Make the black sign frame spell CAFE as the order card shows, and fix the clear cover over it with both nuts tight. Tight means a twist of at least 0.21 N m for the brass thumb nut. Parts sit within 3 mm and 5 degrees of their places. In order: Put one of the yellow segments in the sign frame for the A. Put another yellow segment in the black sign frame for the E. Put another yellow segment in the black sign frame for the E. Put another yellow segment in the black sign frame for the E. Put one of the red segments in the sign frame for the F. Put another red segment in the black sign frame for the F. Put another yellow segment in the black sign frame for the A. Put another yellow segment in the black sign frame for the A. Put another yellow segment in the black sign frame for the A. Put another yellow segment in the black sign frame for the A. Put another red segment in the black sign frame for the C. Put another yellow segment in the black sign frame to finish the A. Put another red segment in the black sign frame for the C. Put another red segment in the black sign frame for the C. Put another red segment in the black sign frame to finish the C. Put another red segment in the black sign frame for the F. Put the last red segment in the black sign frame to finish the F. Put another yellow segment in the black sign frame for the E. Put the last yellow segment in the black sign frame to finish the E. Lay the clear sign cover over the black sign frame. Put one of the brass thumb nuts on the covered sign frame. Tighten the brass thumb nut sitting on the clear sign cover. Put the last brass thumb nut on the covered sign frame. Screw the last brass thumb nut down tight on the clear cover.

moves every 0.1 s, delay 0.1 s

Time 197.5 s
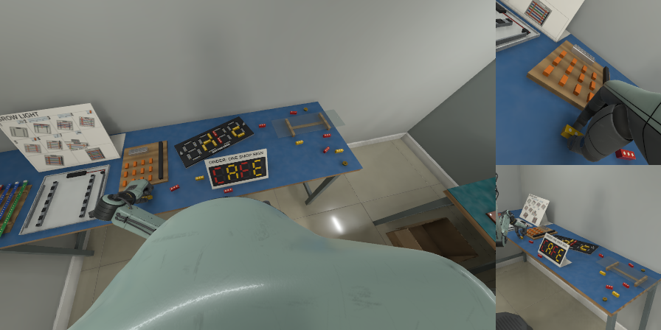C559 R373692327500600501485499599001t520542649i521570651m508553584r487549574e460655266

R500482500m500500498r500501498
R503473504
R506467510
R511469521
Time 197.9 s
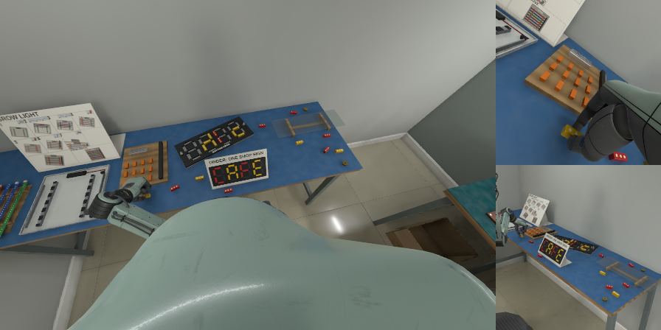C559 R374685328500600501485499599001t520542649i521570651m508553581r487550572e459655267

R516476531500501499500
R519485537500507499500
R520492538500513500500
R520497537501516500500
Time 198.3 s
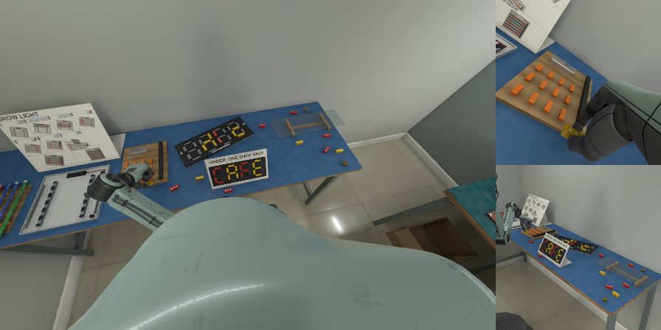C559 R381674343500600501492499600001t520542649i521570651m508553581r487550571e456652274

R519498537501517499500
R519498537501517499500
R519497536502517499500
R519498536502517499500
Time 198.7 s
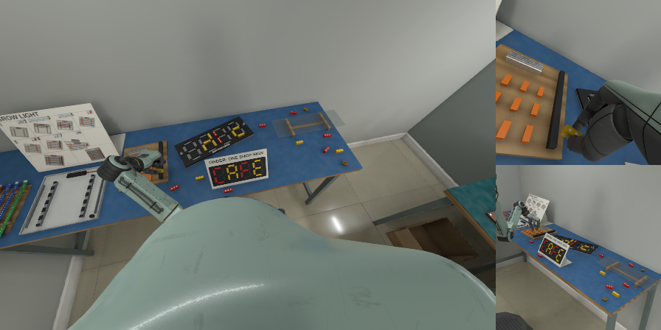C559 R389673357501600501515499599001t520542649i521570651m508553581r487550571e454649281

R519498536501517500500
R520499535501517500500
R521499535501517499500
R522500536501517499500
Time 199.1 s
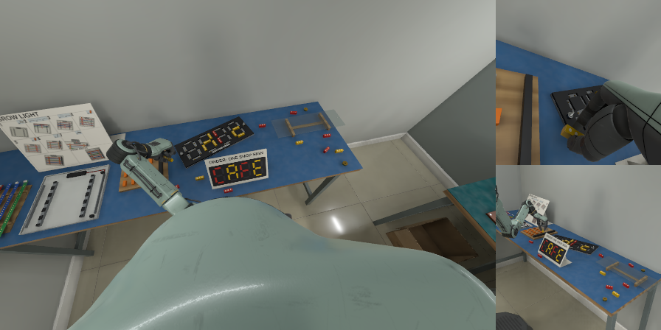C559 R400672375502600502544497590001t520542649i521570651m508553581r487550571e450643292

R522501536502517499500
R523501535502517499500
R524501534501517500500
R524501534501517500500
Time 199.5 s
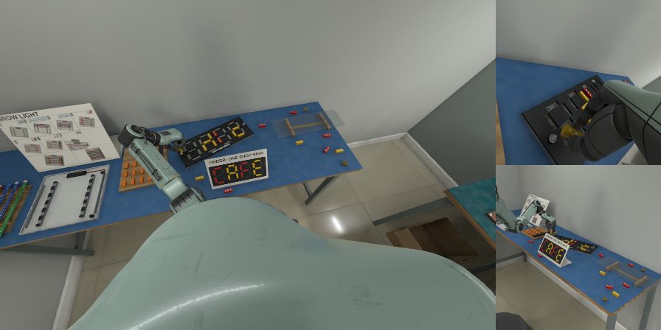C559 R408673390504600503564496577001t520542649i521570651m508553581r487550571e448637301

R524502533501517499500
R522503532501516499500
R520504530502515500500
R518509526501510500500
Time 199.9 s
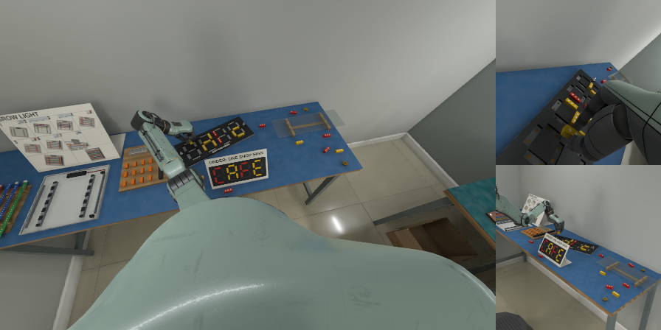C559 R420674406505600502583495555001t520542649i521570651m508553581r487550571e446622317

R517514523501504500500
R512518517501501500500
R506521509
R501518503
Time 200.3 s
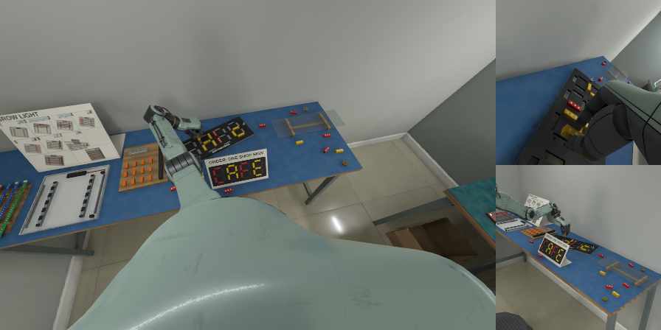C559 R426680415505600502587494549001t520542649i521570651m508553581r487550571e447615323

R500514500
R500509500
R500506500
hold
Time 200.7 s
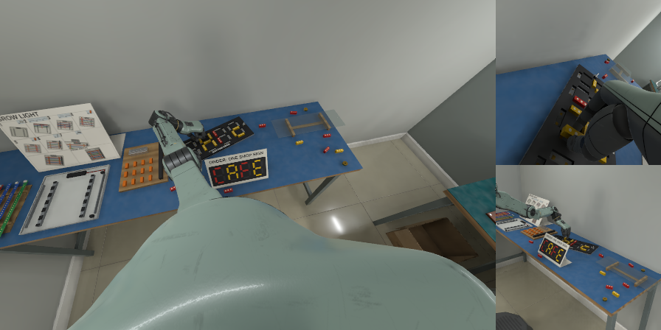C559 R427687416505600503587494550001t520542649i521570651m508553581r487550571e446613325

hold
R500500500
R500501500
R500502500
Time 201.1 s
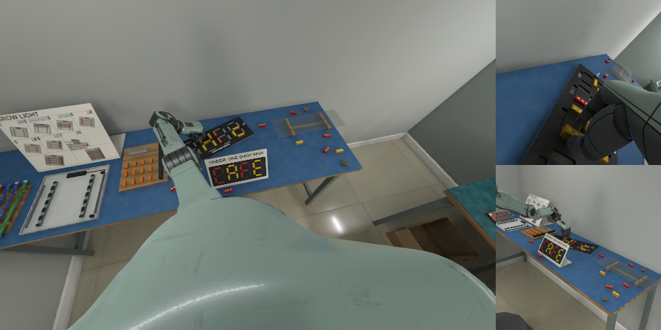C559 R427687416505600503587494550001t520542649i521570651m508553581r487550571e446612325

hold
R500501499
hold
R500501500
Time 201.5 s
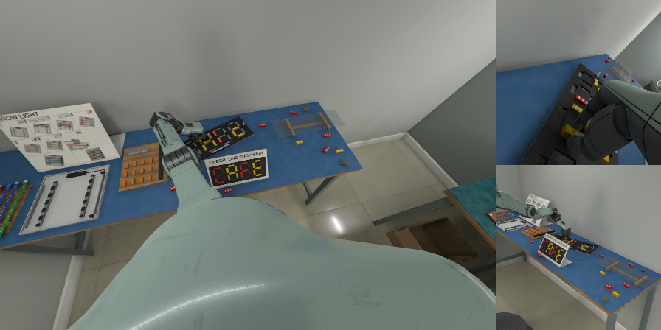C559 R427688415505600503587494550001t520542649i521570651m508553581r487550571e446612325

R500501500
R501502500
hold
hold
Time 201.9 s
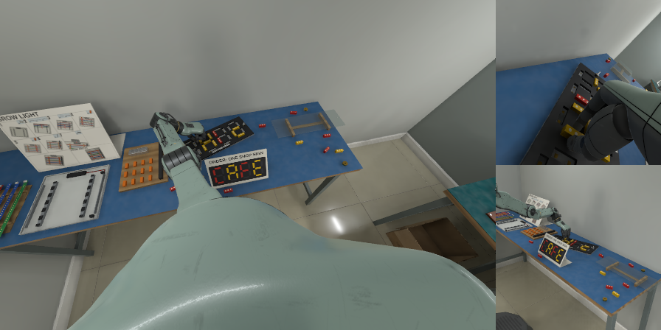C559 R427689415505600503587494550001t520542649i521570651m508553581r487550571e446612325

R500500500
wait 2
Rt500504499i500496499
Rt500501500i500499500
Rt500499500i500501500
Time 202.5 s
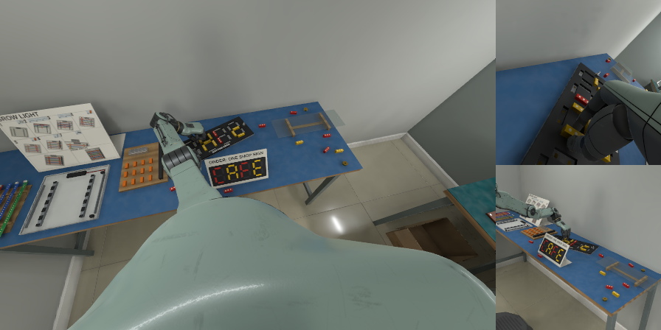C559 R427689415505600503587494550002t519541649i521571651m508553581r487550571e446612325

hold
Rt500499500i500501500
Rt500499500i500501500
Rt500495500i499504500
Rt500492499i499506499m500500503r500499503
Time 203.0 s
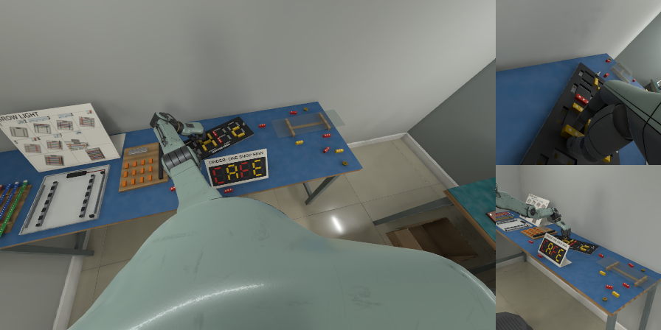C559 R427689415505600503587494550005t519539649i521573651m508553581r487550571e446612325

Rt500492499m500500506r500499506
Rt500495500m500500506r500499506
Rt500500501i500501500m500499504r500500504
Rt500502500m500500503r500500503
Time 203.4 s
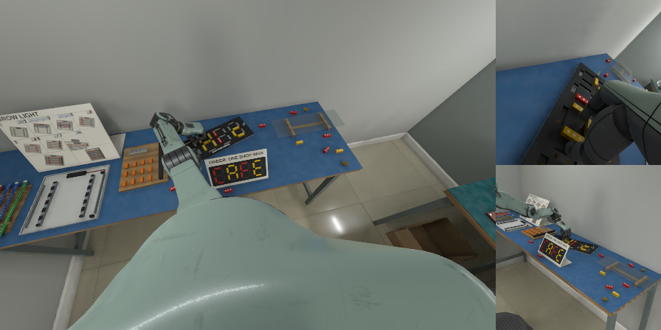C559 R427689415505600503587494550014t519532648i520578650m508552587r487549578e446612325

Rt500503500
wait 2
R500492500
R500483500m500500501
R499479498500498500500
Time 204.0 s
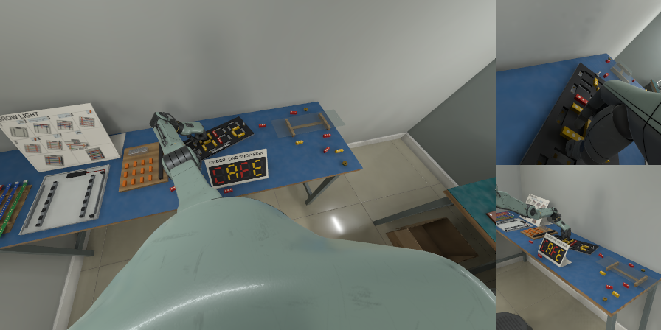C559 R427686416505600503587494550011t519535648i521578650m508552589r487549580e447614324

R499478496500495500500
R499480493499492500500
R497484488499490500500
R496486485500488500500
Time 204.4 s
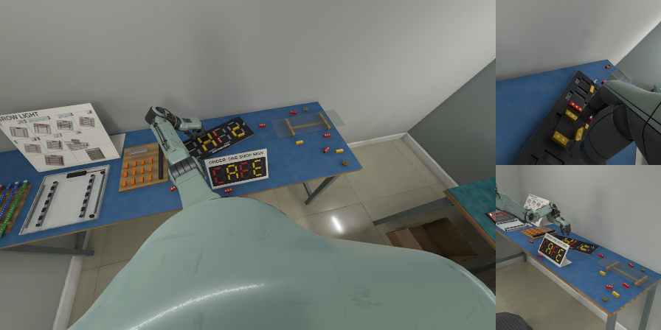C559 R426677413504600503582495557012t519535648i521578650m508552590r487549580e450624318

R495489481499486500500
R492492476499484500500
R491496473499483500500
R492499472499482500500
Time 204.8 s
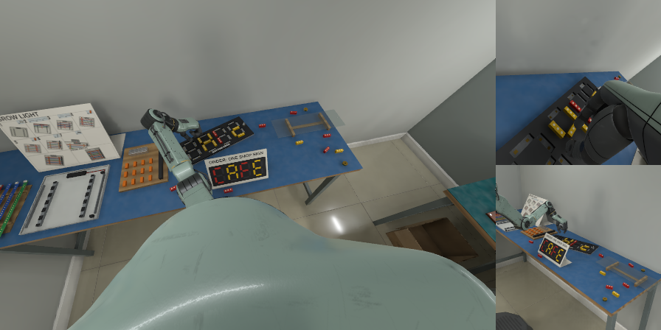C559 R423672404503600503567495574012t519535648i521578650m508552590r487549580e454637307

R492501472499482500500
R492501471499483500500
R492501471499483500500
R492502472499482500500
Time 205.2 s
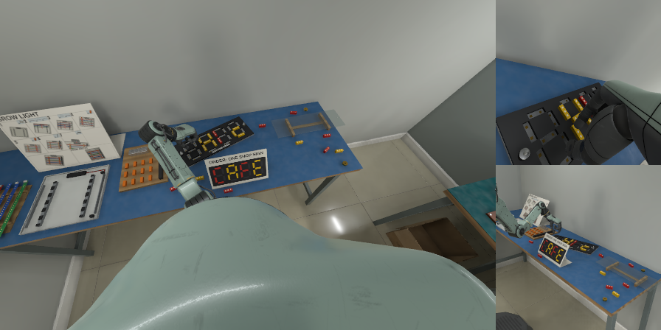C559 R420672391503600503544496590012t519535648i521578650m508552590r487549580e460646295

R492502472499482500500
R492502472499483500500
R492502473499483501500
R492501473499483501500
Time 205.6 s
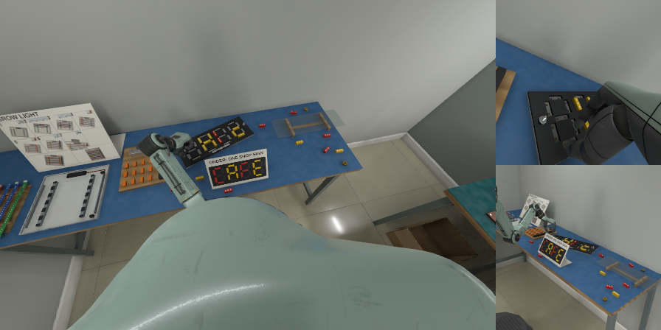C559 R416673378502600503518496598012t519535648i521578650m508552590r487549580e466653285

R493501473499483500500
R492502472498483500500
R492502472498483500500
R492501472499482501500
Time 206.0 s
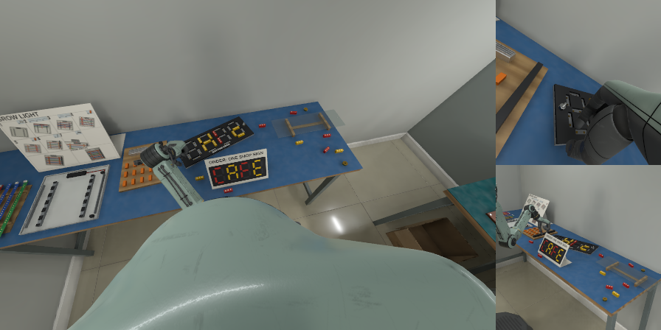C559 R413673367501600503495497600012t519535648i521578650m508552590r487549580e470656279

R492502472499482501500
R492503472499483500500
R491505471499485500500
R491509469499488501500
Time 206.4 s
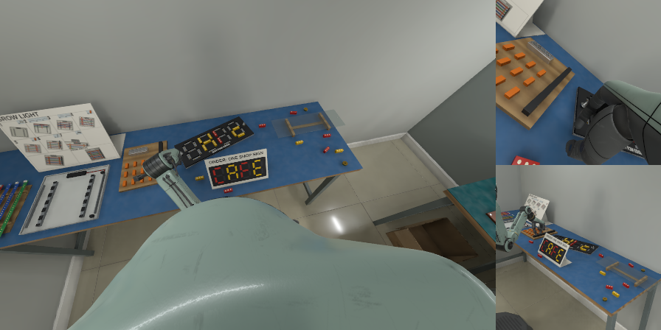C559 R409674355500600502468498595012t519535648i521578650m508552590r487549580e475659272

R492516471499493501500
R493523476499497500500
R495526485
R498525493
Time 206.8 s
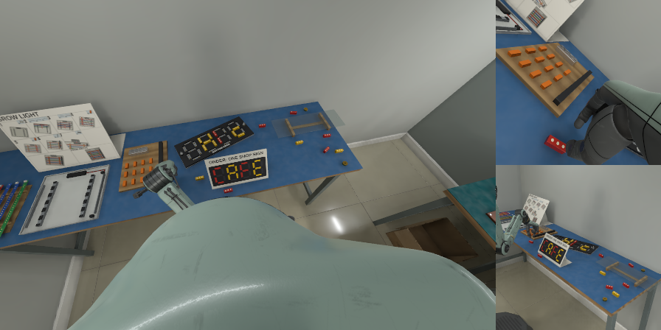C559 R405683341500600502456499590012t519535648i521578650m508552590r487549580e482661263

R499520498
R500515499
R501510500
R501507500
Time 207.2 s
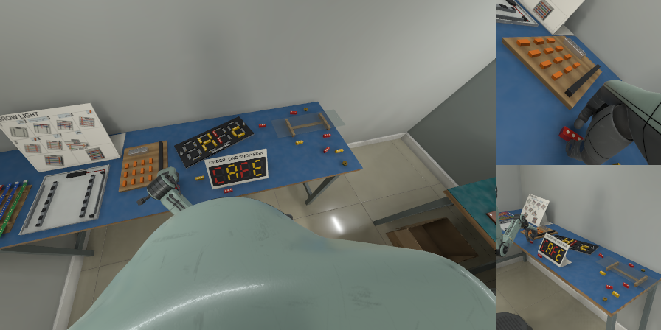C559 R405690340500600501456499590012t519535648i521578650m508552590r487549580e484662261

R500504500
hold
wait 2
Rt500503500i500497500
Rt500504500i500496500
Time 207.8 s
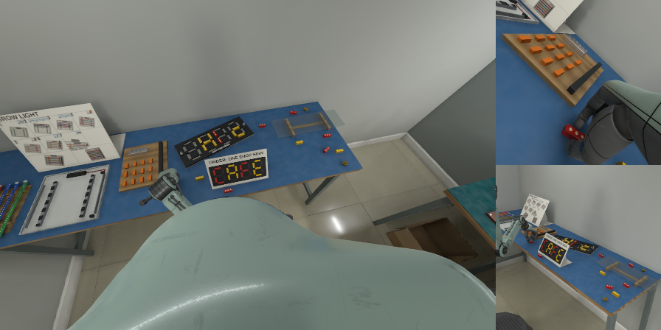C559 R405692340500600501456499590011t519535648i521578650m508552590r487549580e484662261

Rt500504500i500495500
Rt500504500i501495500
Rt500504500i501495500
Rt500504500i501495500
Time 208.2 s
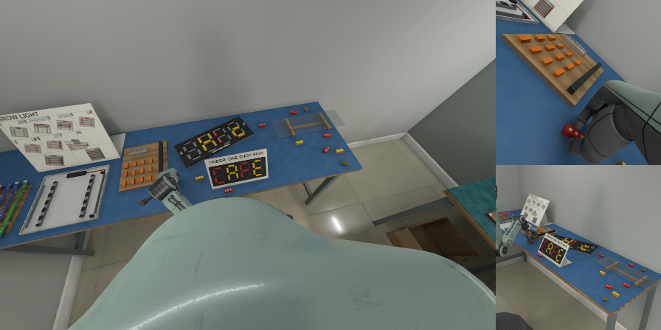C559 R405692340500600501456499590003t519540649i521572650m508552590r487549580e484662261

Rt500500499i500499500
Rt500503498i500495498m500500498r500500498
Rt500504499m500499496r500500496
Rt501505499
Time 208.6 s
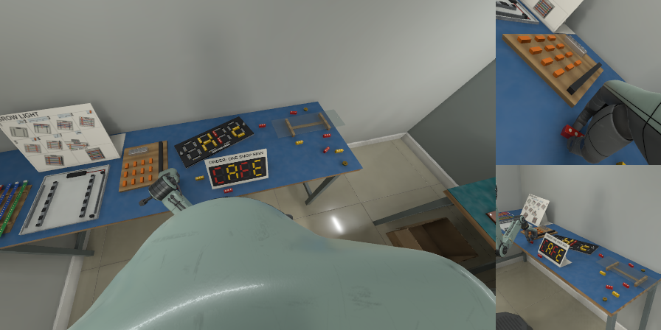C559 R405692340500600501456499590002t519540648i521571650m508552589r487549579e484662261

Rm500500496r500500496
Rm500500496r500500497
Rm500500496r500501497
Rm500500497r500501498
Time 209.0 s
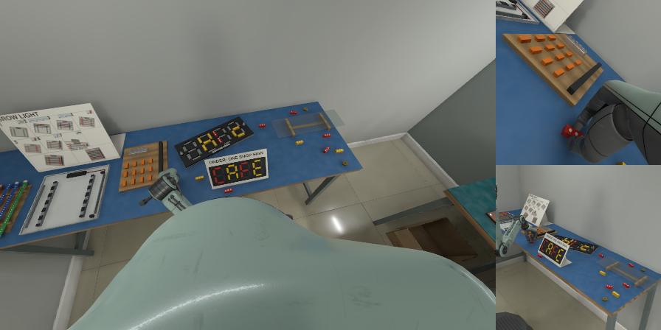C559 R405692340500600501456499590001t520541648i521570650m508552584r487549574e484662261

hold
Rm500501498r500501499
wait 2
R500491500
R500482501
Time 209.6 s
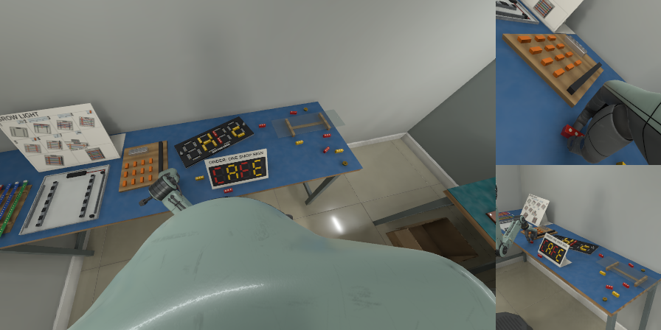C559 R405692340500600501456499590002t520541648i521570650m508553580r487550572e484662261

R500473503
R500467506500501500500
R500471510500507500500
R500479515499514500500
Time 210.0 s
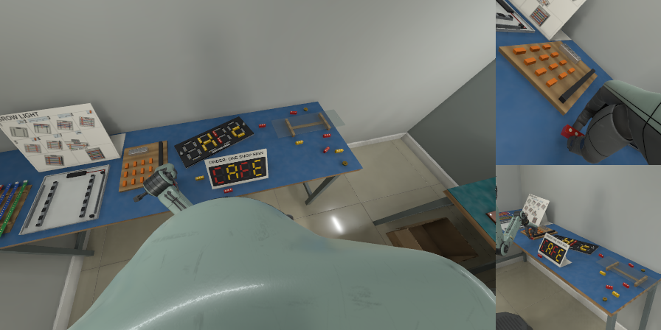C559 R405681341499600502457498590002t520541648i521570650m508553580r487550572e481661264

R500485518499517499500
R500489521500517499500
R500492523500517500500
R501495524500517500500
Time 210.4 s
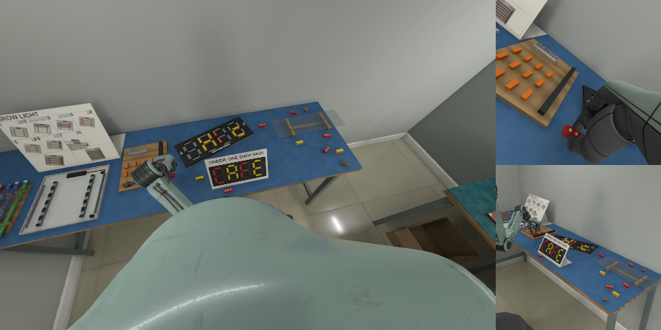C559 R405673351500600501483499598002t520541648i521570650m508553580r487550572e471657273

R501497524500517499500
R500499524501516499500
R500500523501516499500
R501499523501517500500
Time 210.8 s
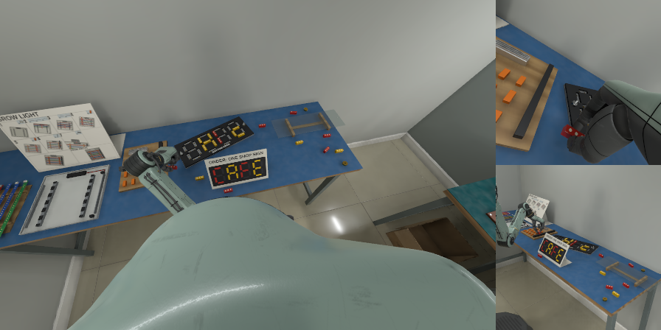C559 R405672360500600500505500600002t520541648i521570650m508553580r487550572e465654278

R501499524500517500500
R501500524500517500500
R500500524501517500500
R500500523501516499500
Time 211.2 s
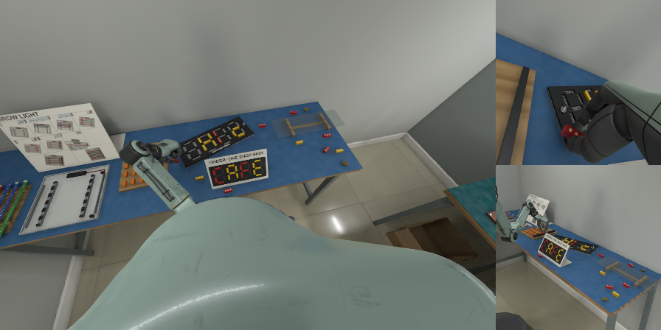C559 R405672371500600500532500595002t520541648i521570650m508553580r487550572e458649286

R500500523500516499500
R500500524500517500500
R501500524500517500500
R500500524500516500500
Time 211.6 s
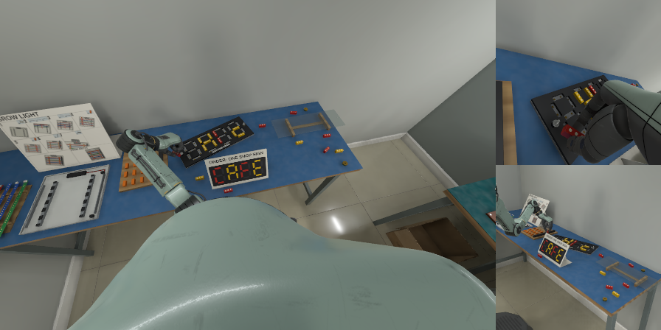C559 R406672383501600500558499581002t520541648i521570650m508553580r487550572e449639298

R500501524501516500500
R500503523501517500500
R500505521500516500500
R501506519500514500500
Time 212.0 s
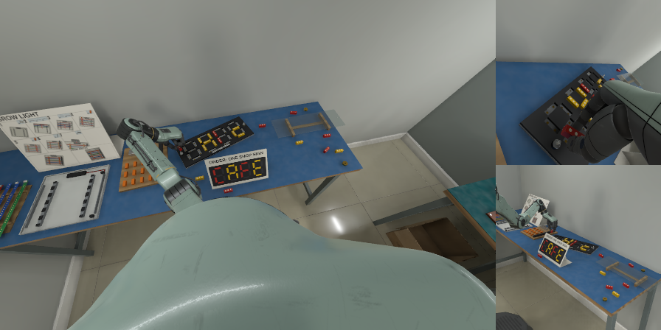C559 R406674393501600500577499564002t520541648i521570650m508553580r487550572e442626309

R501508517501511500500
R500511514501508500500
R500515511500506500500
R500518507
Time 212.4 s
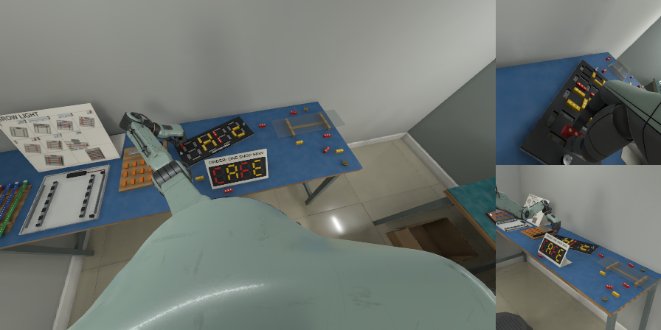C559 R406678400502600500586499552002t520541648i521570650m508553580r487550572e438616316

R500519504
R500515502
R500511501
R500507500
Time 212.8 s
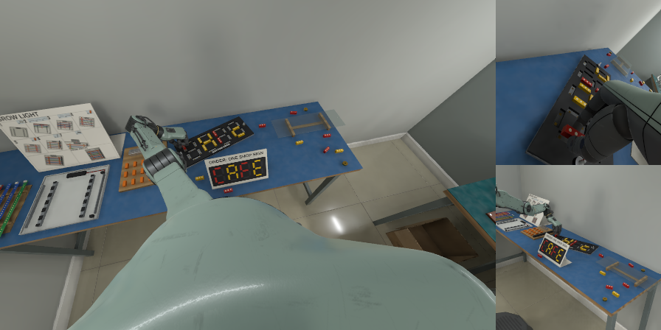C559 R406686402502600500587499549002t520541648i521570650m508553580r487550572e435606321

R500504500
R500502500
hold
hold
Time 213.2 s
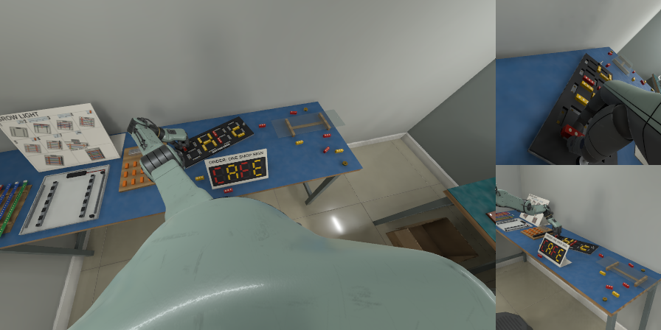C559 R406688402501600500587499549002t520541648i521570650m508553580r487550572e435606321

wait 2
R500501500
R500502500
hold
R500501500
